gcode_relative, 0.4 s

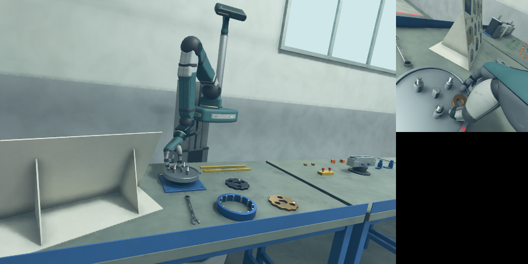R 251 -355 65, 31 1 -95, 3 -100 0, 22, tips 15 23 124, 15 76 125, 7 43 73. Base. Camera 1010 -874 404, -75 63 -18, 63 77 10

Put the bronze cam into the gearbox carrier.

G91 G1 X1.1 Y1.7 Z0.4 A0.0 B2.2 C2.1 S25.7
M100 (thumb) -0.5 -10.4 1.9
M100 (index) -0.2 3.5 1.5
M100 (middle) 0.0 0.1 2.7
